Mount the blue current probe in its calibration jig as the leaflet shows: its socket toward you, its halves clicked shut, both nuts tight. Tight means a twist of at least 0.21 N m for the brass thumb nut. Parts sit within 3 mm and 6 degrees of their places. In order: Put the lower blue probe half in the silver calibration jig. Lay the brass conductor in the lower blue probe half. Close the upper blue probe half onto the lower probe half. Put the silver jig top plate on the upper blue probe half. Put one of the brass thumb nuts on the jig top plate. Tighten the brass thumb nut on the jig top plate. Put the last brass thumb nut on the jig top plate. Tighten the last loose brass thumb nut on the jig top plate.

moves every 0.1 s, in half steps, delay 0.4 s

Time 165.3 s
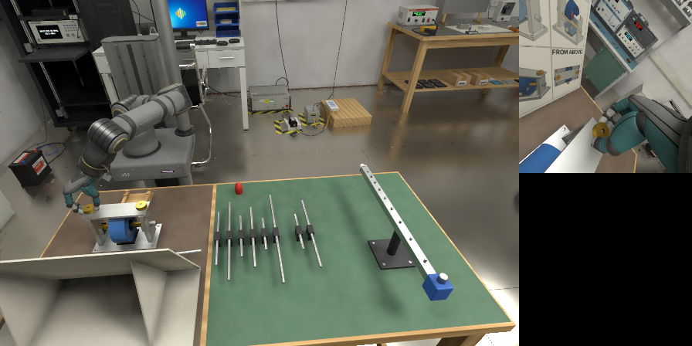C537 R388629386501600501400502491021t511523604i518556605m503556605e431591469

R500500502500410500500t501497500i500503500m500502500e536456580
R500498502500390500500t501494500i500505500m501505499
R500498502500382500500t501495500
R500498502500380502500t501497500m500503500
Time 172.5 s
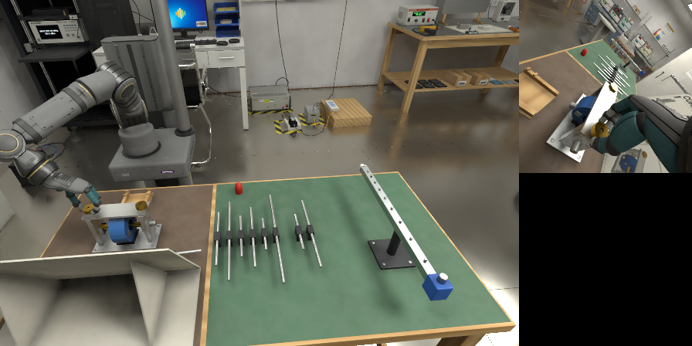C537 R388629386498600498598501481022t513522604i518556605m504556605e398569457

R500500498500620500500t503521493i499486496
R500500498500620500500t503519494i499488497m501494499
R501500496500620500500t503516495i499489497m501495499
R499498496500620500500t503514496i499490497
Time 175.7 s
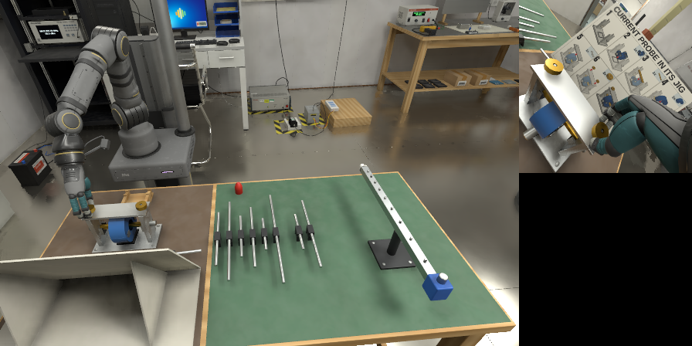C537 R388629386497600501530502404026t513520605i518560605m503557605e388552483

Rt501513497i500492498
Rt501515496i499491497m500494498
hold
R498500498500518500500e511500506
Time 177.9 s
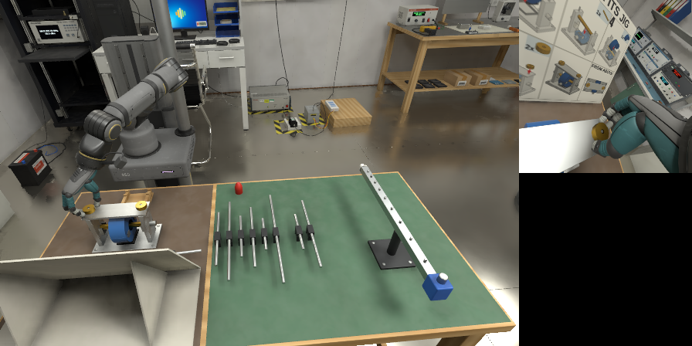C537 R388629386500600501428501430026t508519604i519558605m503557605e428576481

R496498501500502500500t501509500i500492500m500492500
R496498501500504500500t501510499i500494499m501497500
R496498501500506500500t502523493i500487496m501494498
R496500499500512500500t504535484i499479491m501490495
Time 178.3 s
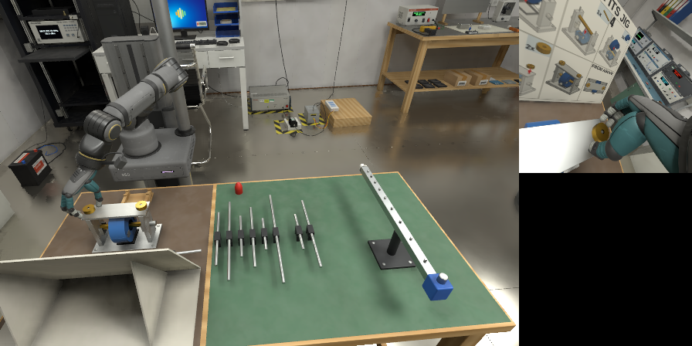C537 R388629386500600502429501430035t512515604i518563605m503563605e428576481

R496500499500520500500t504537481i499477490m500489495
R496500499500530500500t504537481i499476490m500488496
R494498499500536500500m500488496
R494498501500538500500t506536481
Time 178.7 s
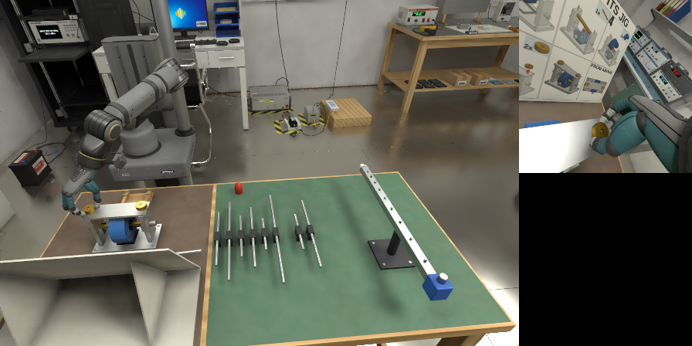C537 R388629386500600502427501431022t513522604i518556605m504557605e428576481

R493500503500540500500
R493500505502540500500t509534483i501478491
R493498505502540500500t509533485i501480492m501489496
R495498505502536500500t509531486i502481493m501490496
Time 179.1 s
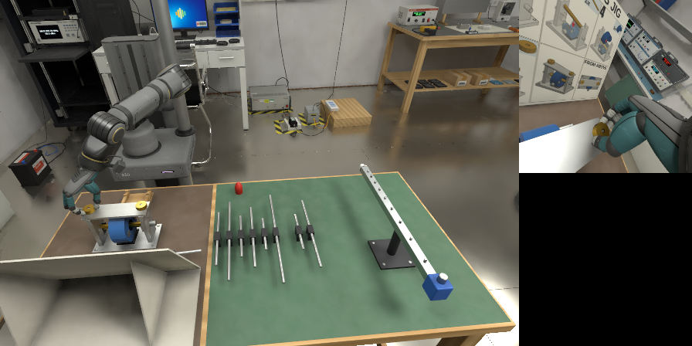C537 R388629386500600501417501444019t510524604i516555604m503556604e431581478

R494498507500528500500t508530486
R495500505500520500500t509529488i501482494
R495500503500516500500t509528489i499483494m500491497
R493500503500516498500t509527489
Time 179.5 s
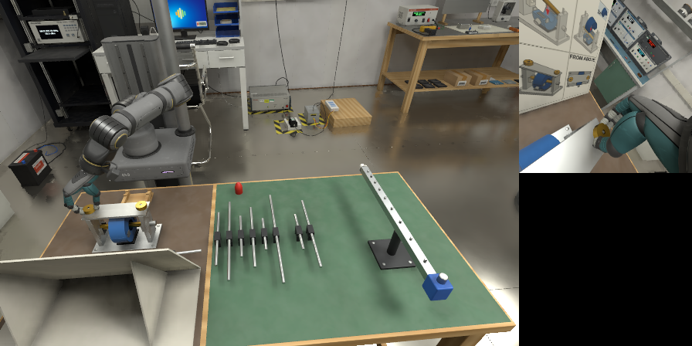C537 R388629386500600502406501467020t509523604i515555604m503556604e431587472

R495500503500514498500i497484494
R495500503500520500500t510526490i497485494m500492497
R495500503502528500500t510525490
R495498503502532500500
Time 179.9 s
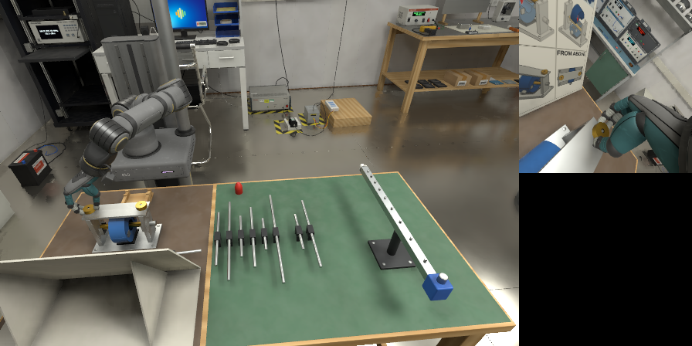C537 R388629386500600501402501479019t509524604i520554605m503556604e431588470

R495498503500526498500
R495498503500520500500
R498498502500496500500t512525490m501492497
hold
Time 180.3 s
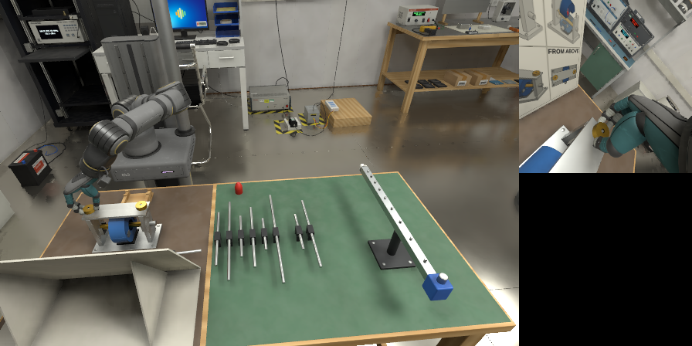C537 R388629386501600501400501491019t509524604i519554605m503556605e430590467

hold
hold
Rt512526490
Rt508517495i498490497m500494498
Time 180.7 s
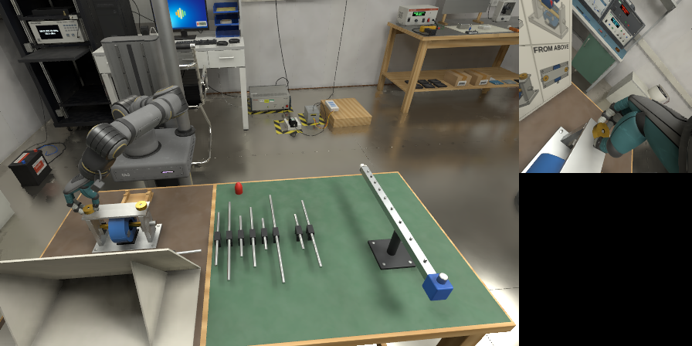C537 R388629386501600501400501497019t509524604i519554604m503557605e430591466

Rt502504499i499498499m500499499
R498496502t500499500i500501500m500501500
R498494502t500499500i500501500m500502500
Rt501499500i500502500m500502500
Rt500498500i500502500m500503500
Rt501492500i500507500m500507500
Rt502488500i499511500m500509500
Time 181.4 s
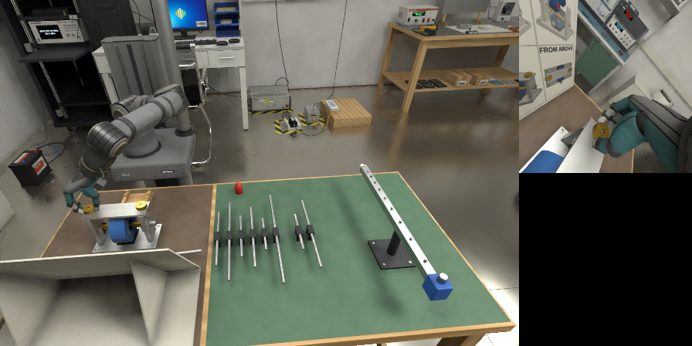C537 R388629386501600501400501495022t509522604i520556605m503558605e430590466

Rt503491500i498508500m500506500
Rt502496500
R498496500
R498488500
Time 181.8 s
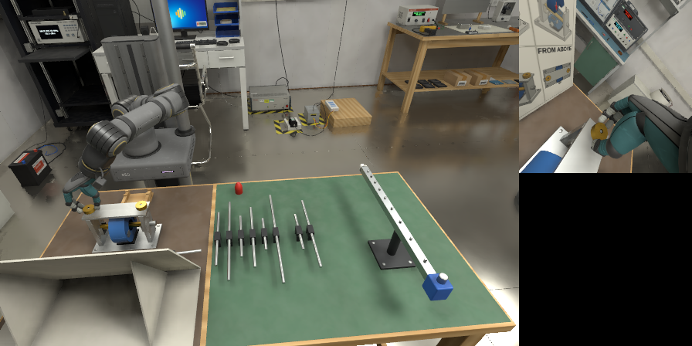C537 R388628386501600501400501495029t509519604i520559605m503561605e430590466

R498472500t501497500i500504500m500504500
R497452503t501495500i500506500m500506500
R497434512t500497500i500504500m500504500
R496422528t500493500i500507500m501507500
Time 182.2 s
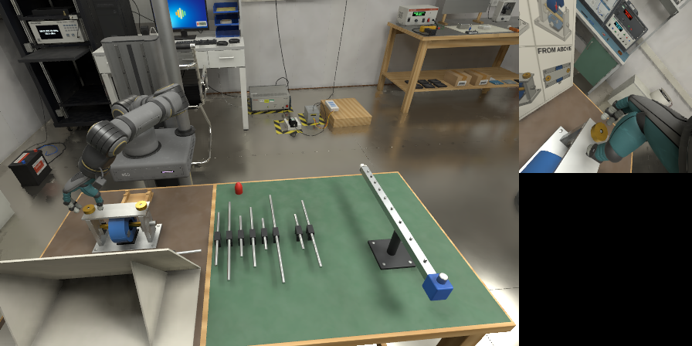C537 R388628386501600501400501496044t512511604i518567605m503567605e429590466

R496418544t500497500i500502500m501502500
R495418558t500493500i500507500m500507500
R494424562t500489500i500510500m500510500
R493442550t500486499i500513499m500514500
